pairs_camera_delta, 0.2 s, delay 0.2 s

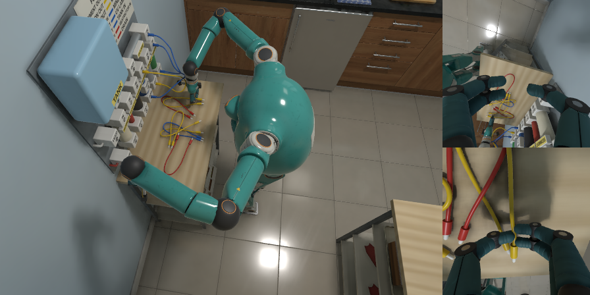R -150 -275 1565, 0 45 89, 14 -88 45, 0, tips 0 -11 130, 12 5 131, -12 5 131. L -264 135 1043, -2 32 95, -99 9 -5, 30, tips 0 25 129, 12 -23 130, -12 -23 131. Base. Camera 2109, 0 -48 -88

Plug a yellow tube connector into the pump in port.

R: position x=+47 y=-11 z=-14 rotation rx=-1.1 ry=-6.2 rz=-12.0 thumb thumb_x=+0 thumb_y=+8 thumb_z=-4 index index_x=+0 index_y=-6 index_z=-4 middle middle_x=+0 middle_y=-5 middle_z=-3 | L: position x=+0 y=+0 z=+0 grip=+1 thumb thumb_x=+0 thumb_y=+0 thumb_z=+1 index index_x=+0 index_y=+0 index_z=+0 middle middle_x=+0 middle_y=+0 middle_z=+0
